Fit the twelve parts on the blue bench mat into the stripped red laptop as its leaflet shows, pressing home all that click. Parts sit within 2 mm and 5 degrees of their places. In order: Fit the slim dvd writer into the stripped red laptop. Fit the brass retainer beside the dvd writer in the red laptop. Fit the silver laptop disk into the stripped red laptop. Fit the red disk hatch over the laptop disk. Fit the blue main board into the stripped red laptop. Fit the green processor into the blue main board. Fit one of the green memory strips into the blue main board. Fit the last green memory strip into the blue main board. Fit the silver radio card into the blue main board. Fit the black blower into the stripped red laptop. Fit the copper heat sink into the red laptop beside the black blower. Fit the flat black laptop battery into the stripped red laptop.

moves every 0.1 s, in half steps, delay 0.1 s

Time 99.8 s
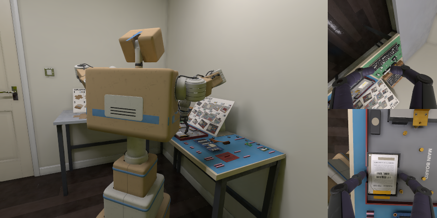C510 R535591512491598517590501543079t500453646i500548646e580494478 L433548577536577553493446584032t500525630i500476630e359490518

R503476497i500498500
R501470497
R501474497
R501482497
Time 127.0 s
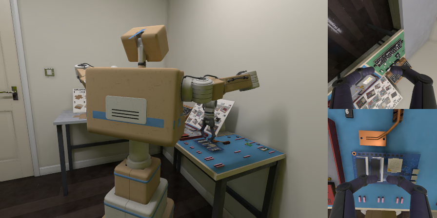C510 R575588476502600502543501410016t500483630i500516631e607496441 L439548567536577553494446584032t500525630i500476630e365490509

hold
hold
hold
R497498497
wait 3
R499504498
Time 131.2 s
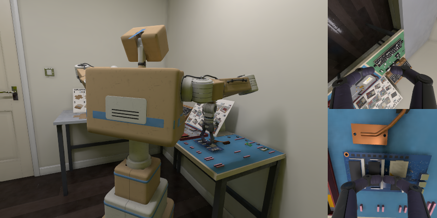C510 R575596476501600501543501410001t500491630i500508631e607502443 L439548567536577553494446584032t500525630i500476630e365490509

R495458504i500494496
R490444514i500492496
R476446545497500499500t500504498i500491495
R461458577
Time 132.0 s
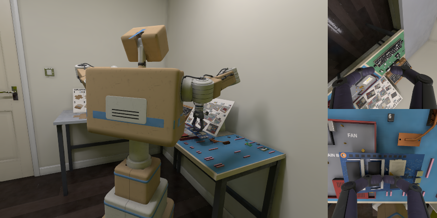C510 R563583501502600498543497410000t500492630i500508631e592492460 L439548568536577553494446584032t500525630i500476630e365490509

R458498588499500498500t500508495i500486490
R463502578
R471506564t500509494i500485489
R481508552
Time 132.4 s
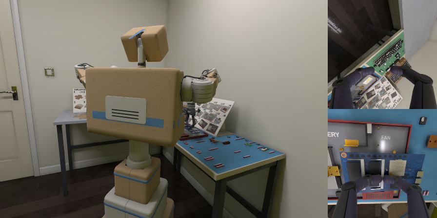C510 R554583520502600496543495410000t500492630i500508631e572493474 L439548567536577553494446584032t500525630i500476630e365490509

R489510534t500510494i500483488
R494512517
R497512503t500511493i500482487
R501510497i500481486
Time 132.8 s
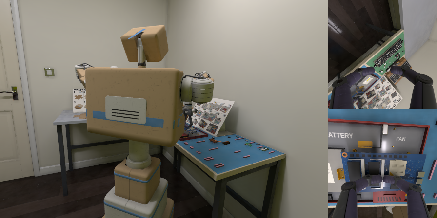C510 R551586527503600496543496410000t500492631i500508631e561497479 L439548567536577553494446584032t500525630i500476630e365490509

R503506497
R503506497t500512492i500480485
R502506495t500512491i500479484
R500506496
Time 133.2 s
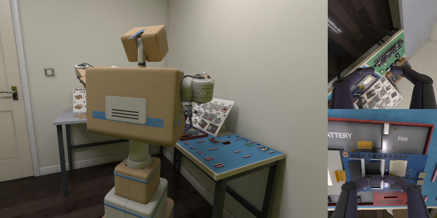C510 R551588527503600497543496410000t500492631i500508631e561499479 L439548567536577553494446584032t500525630i500476630e365490509

R500502496
R500500496
hold
hold
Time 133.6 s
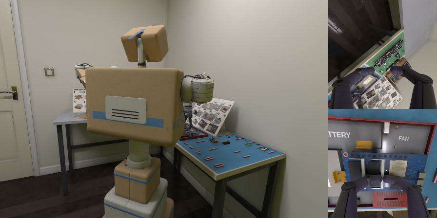C510 R551589527503600497543496410000t500492631i500508631e561500479 L439548567536577553494446584032t500525630i500476630e365490509

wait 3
R502496493
R504496492
hold
R500498496498500501500
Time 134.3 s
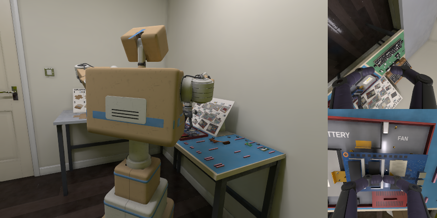C510 R551589527503600497543496410000t500492631i500508631e561500479 L439548567536577553494446584032t500525630i500476630e365490509

R500498496
hold
R505500496501500497500
R507502497
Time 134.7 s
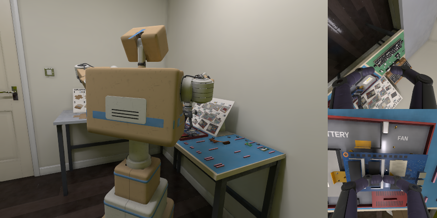C510 R552589527503600496543495410000t500492631i500508631e561500479 L439548567536577553494446584032t500525630i500476630e365490509

R507504495499500498500
R505504496
hold
R500498496
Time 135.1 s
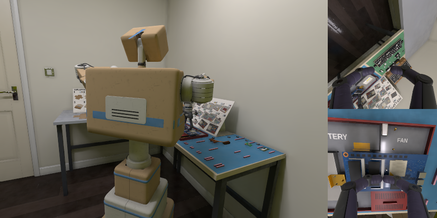C510 R553591527504600496543495410000t500492631i500508631e560501480 L439548567536577553494446584032t500525630i500476630e365490509

hold
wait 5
R499498496501500497500
R499502496
R500504496502500499500
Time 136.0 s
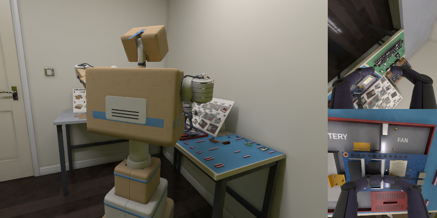C510 R552591527505600496543494410000t500492631i500508631e560501480 L439548567536577553494446584032t500525630i500476630e365490509

R503506497
R503504497
R500502496
R500500496
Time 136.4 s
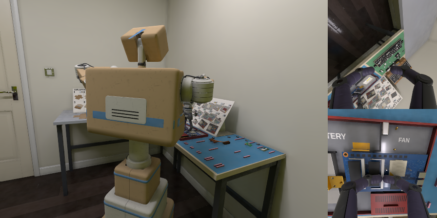C510 R552592527505600497543495410000t500492631i500508631e560502480 L439548567536577553494446584032t500525630i500476630e365490509

R500502496
R500502496
R500502496
R502502495
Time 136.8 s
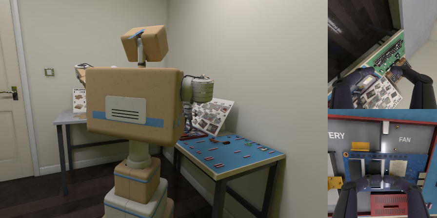C510 R552593527505600497543495410000t500492631i500508631e560502480 L439548567536577553494446584032t500525630i500476630e365490509

R502504495
R500496496
hold
hold
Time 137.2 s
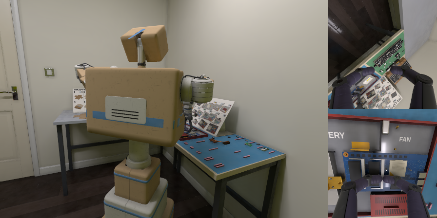C510 R552593527505600497543495410000t500492631i500508631e560503480 L439548567536577553494446584032t500525630i500476630e365490509

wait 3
Rt500508495i500486491
Rt500501499i500497498
Rt500498500i500502500
Rt500496500i500504500
Rt500492500i500508500
Rt500494500i500506500
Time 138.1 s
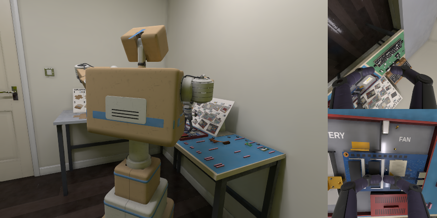C510 R552593527505600497543495410003t500490631i500509631e560502480 L439548567536577553494446584032t500525630i500476630e365490509

Rt500497499
hold
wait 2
R502492495i500500499
R500484496
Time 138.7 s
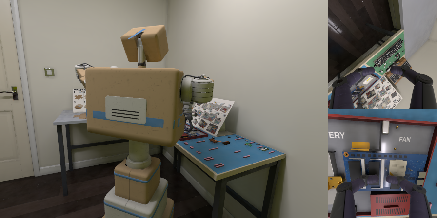C510 R552593527505600497543495410014t500484630i500515631e560502480 L439548567536577553494446584032t500525630i500476630e365490509

R501476497
R500476496
R500480496
R500488496
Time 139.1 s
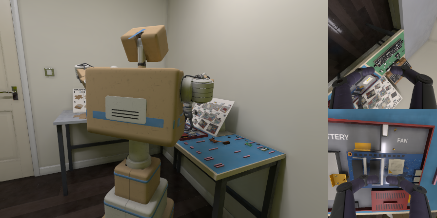C510 R552589527505600497543495410014t500484630i500515630e560500479 L439548567536577553494446584032t500525630i500476630e365490509

hold
hold
R502486495t500496500i500504500
R506476493t500495500i500505500
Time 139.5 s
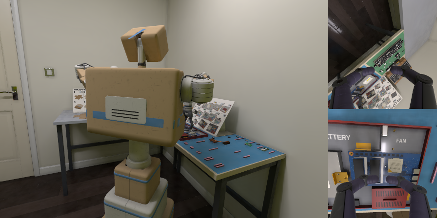C510 R552588527505600497543495410014t500484630i500515630e560499479 L439548567536577553494446584032t500525630i500476630e365490509

R530476482503506501500
R556480468503514501500
R580490453503522503500
R594496443505528502500
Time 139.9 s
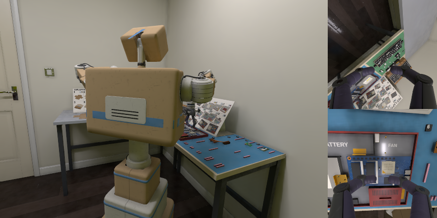C510 R558584524505600498538496408024t500480630i500520630e569495476 L439548567536577553494446584032t500525630i500476630e365490509

R597498434506532504500
R600496426506534504500
R601496423506534504500
R603496421507536506500
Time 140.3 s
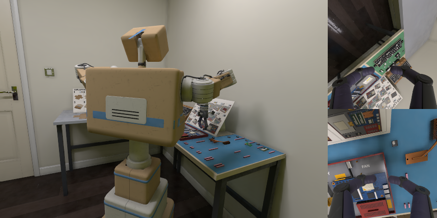C510 R579584510502600502516502401024t500479630i500520630e592494461 L439548567536577553494446584032t500525630i500476630e365490509

R600496426507538506500
R603496427505540507500e552504410
R601496428505542507500
R599496428505544509500
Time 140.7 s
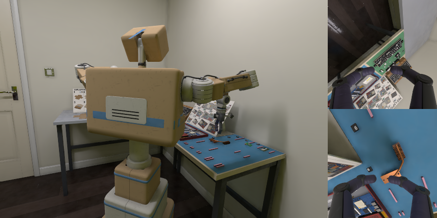C510 R602583494499600507488507401024t500479630i500520630e608496440 L439548567536577553494446584032t500525630i500476630e365490509

R598496437505546509500
R602496442504548509500
R604496448504546511500
R605496454504544511500
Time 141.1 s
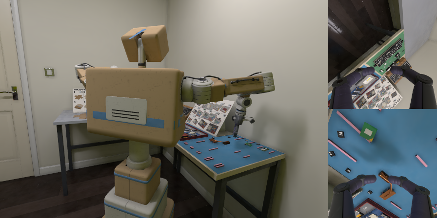C510 R624583480494599512454508412024t500479630i500520630e614499422 L440548567536577553494446584032t500525630i500476630e365490509

R590500473504538509500
R570504499502532506500
R538504528501522504500
R513502546501514502500
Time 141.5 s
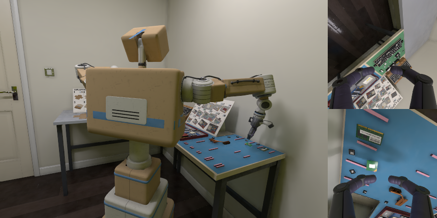C510 R643584474490598517430506429024t500479630i500520630e614502424 L440548567536577553494446584032t500525630i500476630e365490509

R504504539500510500500
R507506519500506500500
R506508504
R502508499
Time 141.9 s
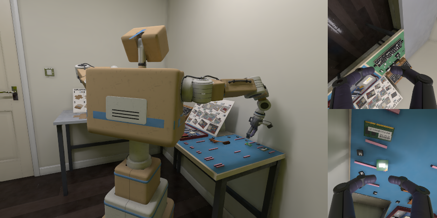C510 R646586481490598518424504435024t500479630i500520630e610504436 L440548567536577553494446584032t500525630i500476630e365490509

R499508496
R499506496
R499504496
R497504497
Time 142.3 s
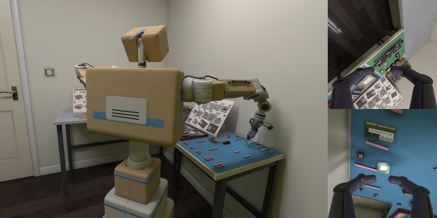C510 R647588481490598518424504435024t500479630i500520630e610506437 L440548567536577553494446584032t500525630i500476630e365490509

R497502499
R497500499
hold
hold
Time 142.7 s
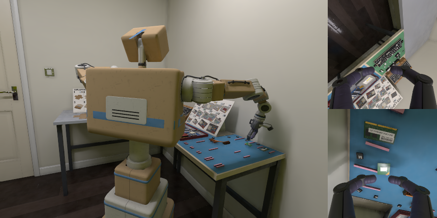C510 R647589481490598518424504435024t500479630i500520630e610507438 L440548567536577553494446584032t500525630i500476630e365490509

hold
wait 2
R493496498
R491496499
hold
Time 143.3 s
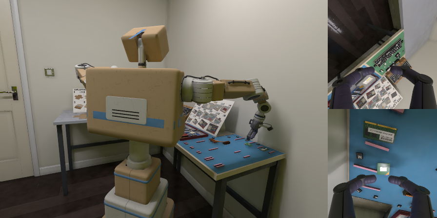C510 R647589481490598518424504435024t500479630i500520630e610507437 L440548567536577553494446584032t500525630i500476630e365490509

hold
R495506498501502497500
R496516500500504494500
R494526500499504492500
